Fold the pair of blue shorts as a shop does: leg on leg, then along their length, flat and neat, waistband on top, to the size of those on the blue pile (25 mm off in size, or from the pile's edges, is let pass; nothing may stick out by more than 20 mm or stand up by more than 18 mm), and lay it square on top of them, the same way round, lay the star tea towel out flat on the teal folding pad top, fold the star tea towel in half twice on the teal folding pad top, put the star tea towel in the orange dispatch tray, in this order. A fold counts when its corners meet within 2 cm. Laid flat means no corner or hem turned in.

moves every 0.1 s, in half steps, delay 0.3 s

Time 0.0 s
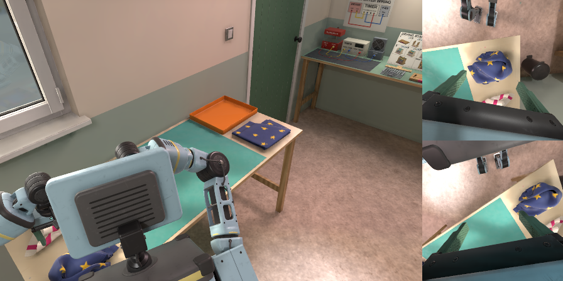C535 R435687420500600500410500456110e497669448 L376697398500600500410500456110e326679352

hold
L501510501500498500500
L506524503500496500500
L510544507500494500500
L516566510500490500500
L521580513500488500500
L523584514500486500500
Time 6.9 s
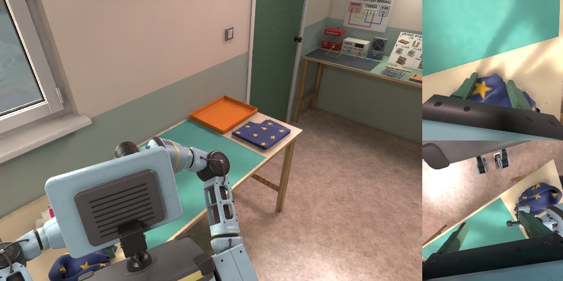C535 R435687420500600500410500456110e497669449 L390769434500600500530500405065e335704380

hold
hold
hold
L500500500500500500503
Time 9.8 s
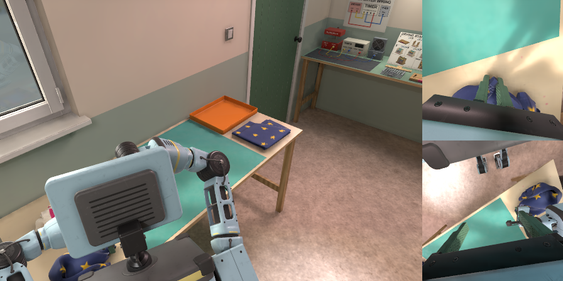C535 R435687420500600500410500456110e497669449 L390769434500600500530500404012e335704380

L500506500
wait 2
L500504500499500499490
hold
L500506500
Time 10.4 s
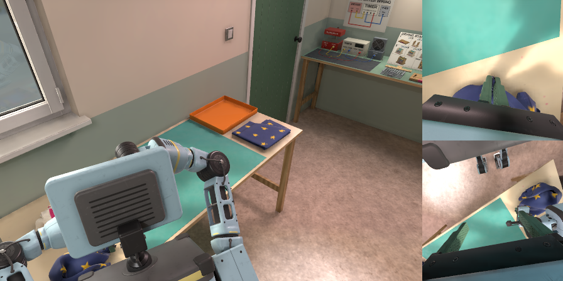C535 R435687420500600500410500456110e497669449 L390769434499600500530500405006e335704380

hold
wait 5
L499490499500502500500
L494476497500504500500
L490452496501504499500
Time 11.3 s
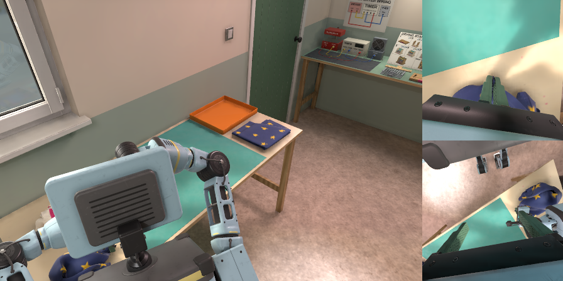C535 R435687420500600500410500456110e497669449 L390769434500600500530500405006e335704380

L486432497501506499500
L486422497500508500500
L487422496499508501500e498460487
L484424499500506500500
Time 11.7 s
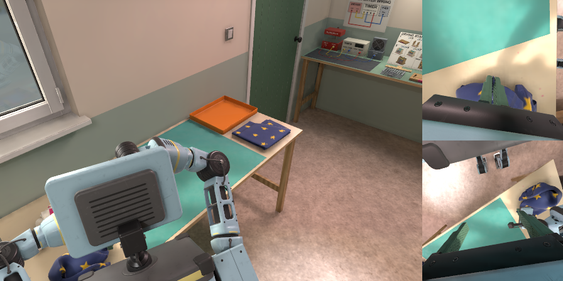C535 R435687420500600500410500456110e497669449 L388762433500600500528500404006e334702379

L483426503503506500500
L483428503507506501500
L483426506513506501500
L482426504518504501500e493464470
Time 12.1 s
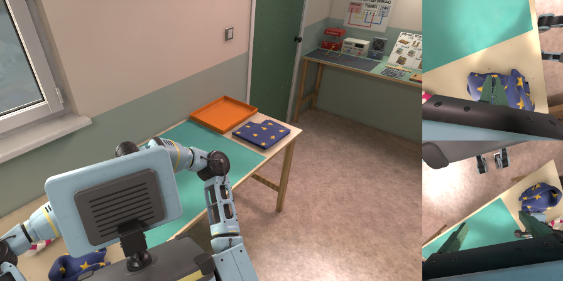C535 R436687420500600500410500456110e497668449 L385745433500600500522500403005e333694376

L480426506520502503500
L480426509521502501500
L479422513521504501500
L479424510521504501500
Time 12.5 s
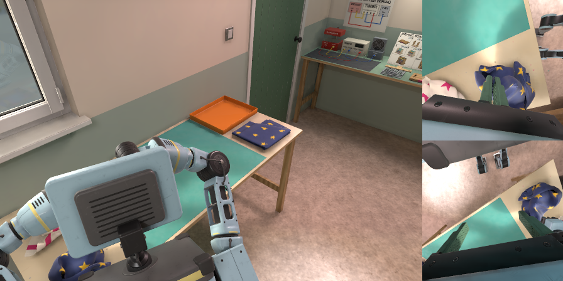C535 R435688420500600500410500456110e497669449 L381730434499599511519511402005e332687371

L482424507521504501500e494472472
L483424506523502503500
L486422506523500503500
L489422511524496504500
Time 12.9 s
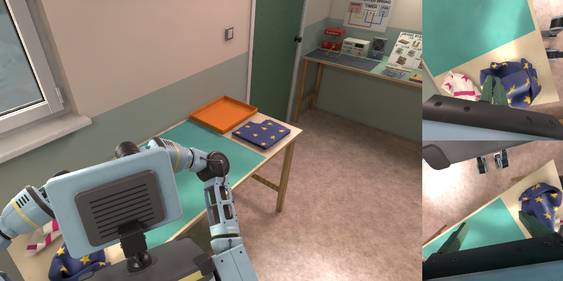C535 R435687420500600500410500456110e497669448 L377713436499597526516526405005e330682365

L493420516526492505500
L497420517526490505500e510480499
L502422516526490505500
L499422516526490505500
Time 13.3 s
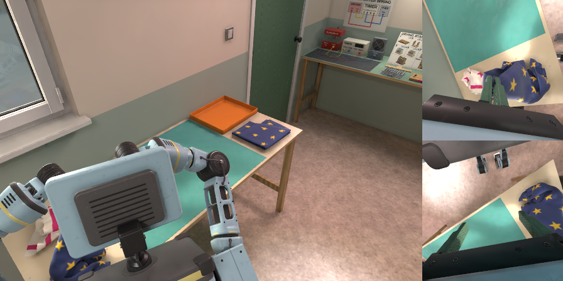C535 R435687420500600500410500456110e497669449 L374696437496590542517542411005e330677360

L497418517527490504500e514484503
L497416517527492504500e514490511
L497416517526490505500
L499416518527490507500e520484514
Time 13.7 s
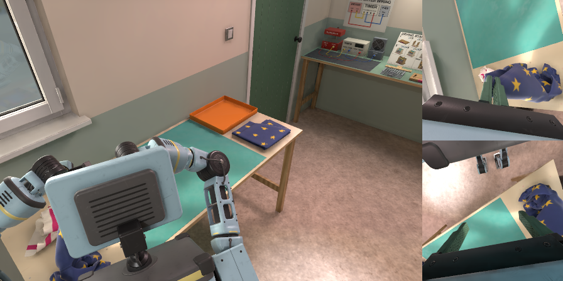C535 R435687420500600500410500456110e497669449 L374679441489581558521559422005e333672359

L502418518527490507500
L502420518527490504500e523484514
L502418516527490501500e523488517
L506418514527490496500
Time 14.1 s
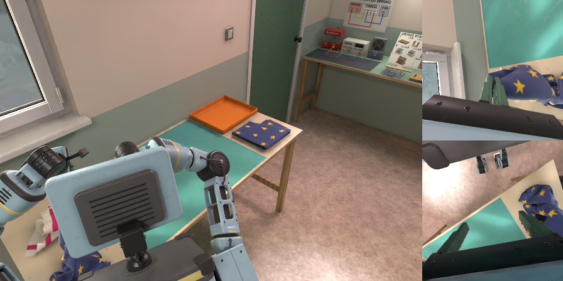C535 R435687420500600500410500456110e497669449 L373661445482568571523573436005e337668362

L507418515527488490500e526488517
L510420515528488486500e527490521
L510422518528490486500e529494525
L507418518528490488500e533496529
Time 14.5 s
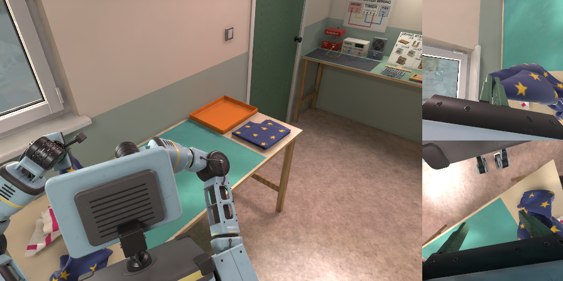C535 R435687420500600500410500456110e497669449 L374644448477554581529583453005e342665365

L504416518528490488500e538496532
L503416517528490486500e543494531
L504418516528490486500e547492529
L507420515528488486500e550490529
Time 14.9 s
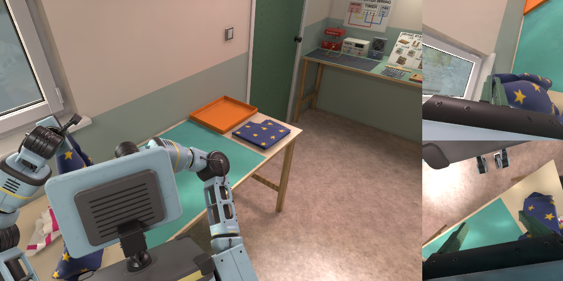C535 R435687420500600500410500456110e497669449 L376627452475539588541587473005e349663371

L510424515527488487500e553490526
L509440511523492491500e545492519
L504458507517494494500
L500476503e517498506
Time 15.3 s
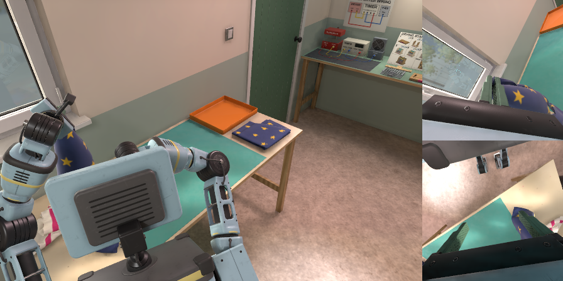C535 R435687420500600500410500456110e497669449 L377609455472525593552585493005e359661377

hold
hold
hold
hold
